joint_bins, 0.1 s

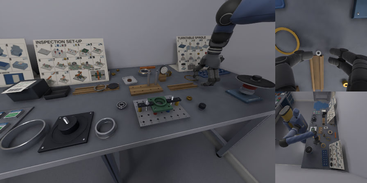R joints 154 51 -142 111 -81 34 -50, 644 -444 29, 0 0 -100, -100 -9 0, 44, tips 0 -34 158, 15 32 160, -15 32 160. Torso joints 283. Base. Head -3 34. Camera 142 -11 317, 83 -4 -56, -5 -100 -1

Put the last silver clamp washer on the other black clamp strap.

127 129 129 129 129 127 130 73 128 128 128 128 128 128 128 128 128 128 128 128 128 128 128
